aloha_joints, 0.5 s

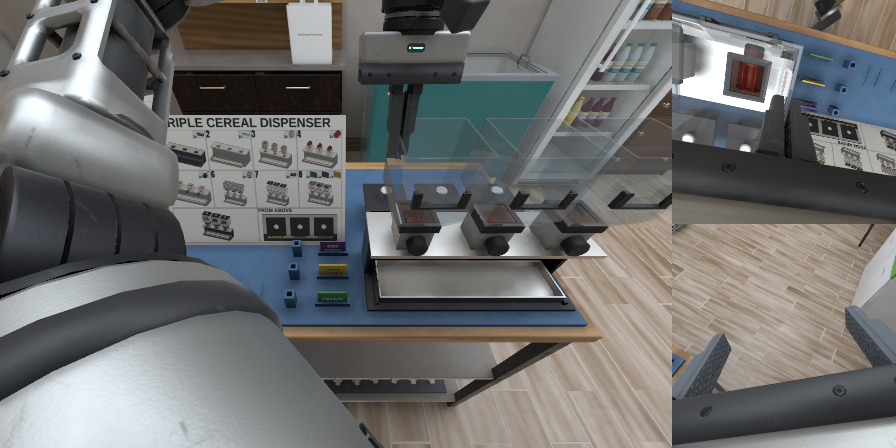R joints 124 76 -82 131 -114 102 -136, 413 -356 462, 77 -36 -53, -18 -92 36, 110. L joints 128 54 -110 104 126 -95 94, 380 221 338, -15 -16 -98, -71 70 -1, 3. Torso joints 487. Base. Head 45 46. Camera 97 57 511, 49 49 -72, 71 -71 0
[2.236, 0.942, -1.916, 1.815, 2.202, -1.661, 1.643, 0.02, 2.166, 1.320, -1.423, 2.283, -1.987, 1.774, -2.379, 1.00, 0.487, 0.000, 0.000, 0.000, 0.785, 0.802]

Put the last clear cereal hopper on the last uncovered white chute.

[2.234, 0.943, -1.917, 1.817, 2.201, -1.659, 1.643, 0.16, 2.166, 1.319, -1.423, 2.283, -1.987, 1.774, -2.379, 1.00, 0.487, 0.000, 0.000, 0.000, 0.785, 0.802]
